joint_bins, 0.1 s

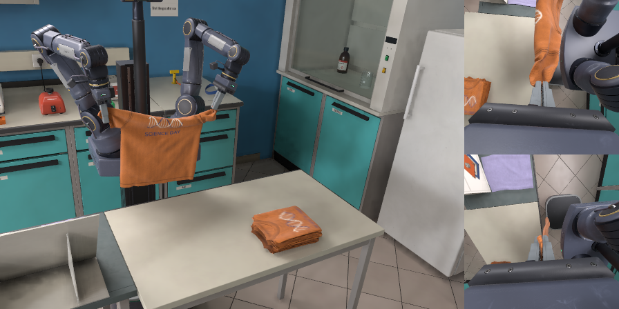R joints -32 -13 -13 111 -17 87 -68, 287 -216 375, 1 9 -100, -100 0 0, 4. L joints 40 -17 29 110 13 86 76, 286 214 380, 0 -43 -90, -100 0 0, 3. Torso joints 575. Base. Camera 1667 -455 898, -79 44 -43, 46 89 6

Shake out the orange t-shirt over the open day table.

129 128 129 136 124 121 131 14 128 127 128 136 126 121 126 5 128 128 128 128
